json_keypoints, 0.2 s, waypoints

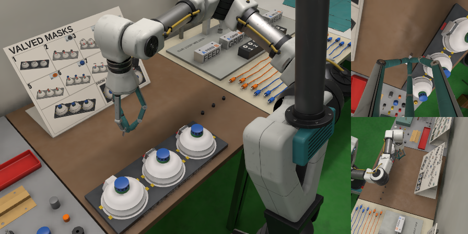R 482 150 95, 0 0 -100, -100 5 0, 0, tips 0 -7 199, 5 3 200, -4 3 200. Base. Camera -76 516 719, 53 -53 -67, -71 -71 0
{"arm": {"points": [481.8, 150.6, 214.5, 492.0, 149.7, 94.6, 472.0, 150.6, 94.5], "thumb": [0.0, -7.1, 199.4], "index": [5.0, 3.2, 199.6], "middle": [-4.0, 3.0, 200.1]}, "base": [0.0, 0.0, 0.000]}

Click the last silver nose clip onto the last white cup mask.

{"arm": {"points": [419.7, 248.0, 209.8, 429.7, 247.6, 89.8, 409.7, 248.3, 89.8], "thumb": [0.0, -0.3, 197.0], "index": [-3.8, -1.8, 195.6], "middle": [5.6, -3.0, 195.8]}, "base": [-0.1, 0.0, 0.000]}
